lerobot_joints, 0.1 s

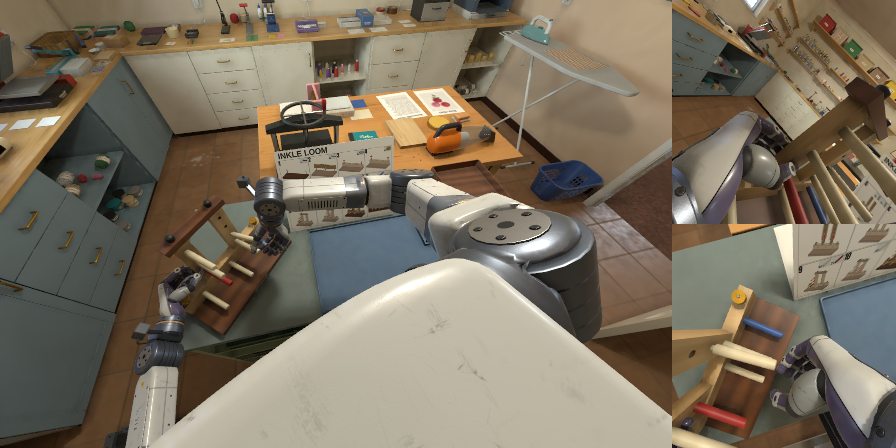R joints 47 34 -68 101 55 -80 138, 499 -59 1013, -3 72 -69, 23 -66 -71, 25, tips 15 27 124, 21 66 125, 4 66 125, -13 68 122, -27 69 109. L joints -1 17 -16 83 -50 18 149, 559 116 995, 39 -91 -11, -92 -39 -2, 16, tips 18 -32 124, 21 -63 127, 4 -63 126, -13 -62 122, -27 -59 108. Torso joints 911. Base. Camera 105 -44 1611, 45 -34 -82, -61 -79 0
{"right_j1.pos": 47.3, "right_j2.pos": 33.9, "right_j3.pos": -67.7, "right_j4.pos": 100.8, "right_j5.pos": 55.2, "right_j6.pos": -79.9, "right_j7.pos": 137.7, "right_grip.pos": 26, "right_thumb_x.pos": 15.1, "right_thumb_y.pos": 26.8, "right_thumb_z.pos": 123.8, "right_index_x.pos": 20.8, "right_index_y.pos": 66.5, "right_index_z.pos": 125.2, "right_middle_x.pos": 4.4, "right_middle_y.pos": 66.3, "right_middle_z.pos": 125.1, "right_ring_x.pos": -12.8, "right_ring_y.pos": 67.6, "right_ring_z.pos": 121.8, "right_little_x.pos": -27.4, "right_little_y.pos": 69.2, "right_little_z.pos": 109.4, "left_j1.pos": -0.7, "left_j2.pos": 17.0, "left_j3.pos": -15.7, "left_j4.pos": 82.9, "left_j5.pos": -49.9, "left_j6.pos": 18.0, "left_j7.pos": 149.2, "left_grip.pos": 17, "left_thumb_x.pos": 18.4, "left_thumb_y.pos": -31.6, "left_thumb_z.pos": 124.3, "left_index_x.pos": 21.5, "left_index_y.pos": -62.5, "left_index_z.pos": 126.6, "left_middle_x.pos": 4.2, "left_middle_y.pos": -62.8, "left_middle_z.pos": 125.7, "left_ring_x.pos": -12.7, "left_ring_y.pos": -62.3, "left_ring_z.pos": 122.1, "left_little_x.pos": -26.7, "left_little_y.pos": -59.1, "left_little_z.pos": 108.4, "t1.pos": 911.2, "forward.pos": 0.0, "left.pos": 0.0, "turn_left.pos": 0.0}

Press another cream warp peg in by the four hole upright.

{"right_j1.pos": 48.2, "right_j2.pos": 33.1, "right_j3.pos": -68.0, "right_j4.pos": 100.1, "right_j5.pos": 56.3, "right_j6.pos": -80.6, "right_j7.pos": 134.9, "right_grip.pos": 26, "right_thumb_x.pos": 15.1, "right_thumb_y.pos": 26.9, "right_thumb_z.pos": 123.8, "right_index_x.pos": 21.0, "right_index_y.pos": 66.8, "right_index_z.pos": 124.9, "right_middle_x.pos": 4.4, "right_middle_y.pos": 65.9, "right_middle_z.pos": 124.4, "right_ring_x.pos": -12.7, "right_ring_y.pos": 66.8, "right_ring_z.pos": 121.5, "right_little_x.pos": -27.4, "right_little_y.pos": 69.7, "right_little_z.pos": 109.5, "left_j1.pos": -1.0, "left_j2.pos": 15.1, "left_j3.pos": -14.2, "left_j4.pos": 80.9, "left_j5.pos": -49.0, "left_j6.pos": 20.1, "left_j7.pos": 148.1, "left_grip.pos": 1, "left_thumb_x.pos": 18.7, "left_thumb_y.pos": -60.6, "left_thumb_z.pos": 112.3, "left_index_x.pos": 20.0, "left_index_y.pos": -41.5, "left_index_z.pos": 118.7, "left_middle_x.pos": 4.9, "left_middle_y.pos": -54.1, "left_middle_z.pos": 122.0, "left_ring_x.pos": -12.3, "left_ring_y.pos": -57.2, "left_ring_z.pos": 120.4, "left_little_x.pos": -27.1, "left_little_y.pos": -59.0, "left_little_z.pos": 108.4, "t1.pos": 910.6, "forward.pos": 0.0, "left.pos": -0.1, "turn_left.pos": 0.0}
